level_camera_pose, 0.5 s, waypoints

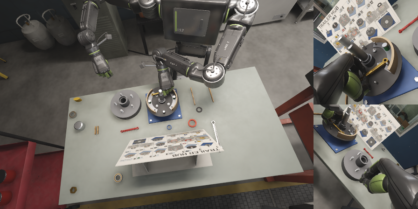R -356 749 527, -1 100 -1, 41 -1 -91, 0, tips 15 50 121, 23 47 124, 5 47 123, -10 42 57, -22 41 52. L -46 832 436, 4 99 -11, -18 11 98, 0, tips 18 -37 105, 19 -53 107, 7 -45 63, -10 -43 56, -22 -42 51. Base. Camera 1761, -10 91 40, 99 11 0
R411687382499600499541499409000t500500500i500500500m500500500r500500500l500500500 L488708359504599489482511598000t500500500i500500500m500500500r500500500l500500500 B500500500

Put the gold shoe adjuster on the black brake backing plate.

Rt506532478i494482490m499484490 L488707359493599488481510598000t501481488i504518487m500501500r500500501
